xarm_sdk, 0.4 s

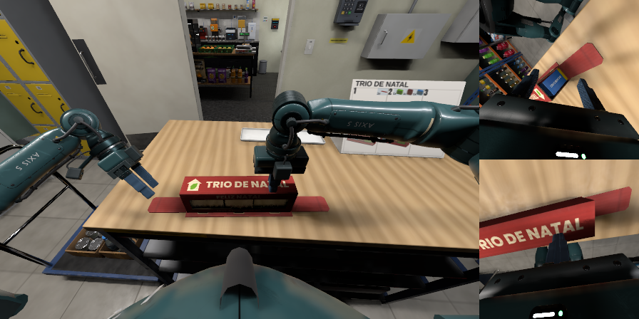R 382 -88 112, 0 0 -100, 1 -100 0, 0. L 391 243 98, -24 -56 -79, 79 36 -49, 76. Base. Head 0 41. Camera 113 0 445, 75 0 -66, 0 -100 0
right.set_servo_cartesian([382.0, -88.3, 112.4, -179.8, -0.2, 0.5])
right.set_gripper_position(0)
left.set_servo_cartesian([391.1, 243.3, 98.0, -148.1, 20.9, 127.0])
left.set_gripper_position(586)
base.move(0.0, 0.0, 0.0)
head.move(0.0, 41.3)

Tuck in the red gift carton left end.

right.set_servo_cartesian([382.5, -88.3, 108.8, -179.8, -0.1, 0.5])
left.set_servo_cartesian([394.2, 253.8, 89.2, -161.2, 16.0, 112.5])
base.move(0.1, -0.1, 0.0)
